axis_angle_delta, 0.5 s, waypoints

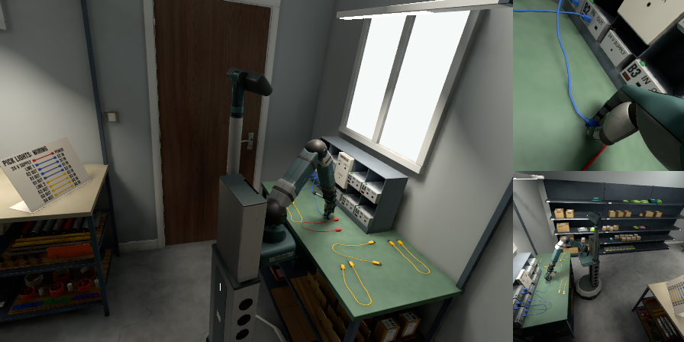R 594 213 16, -11 1 -99, 95 28 -10, 3, tips 15 32 124, 16 56 126, 6 44 70. Base. Camera -506 -831 918, 44 79 -41, 89 -45 10

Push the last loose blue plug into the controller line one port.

position: -0.2 0.0 0.0; rotation: -0.42 -0.28 0.86 14.5; gripper: 0.0; thumb: 0.0 0.7 -0.2; index: 0.1 -0.6 -0.2; middle: 0.0 0.0 -0.3
base: 0.0 0.0 0.0
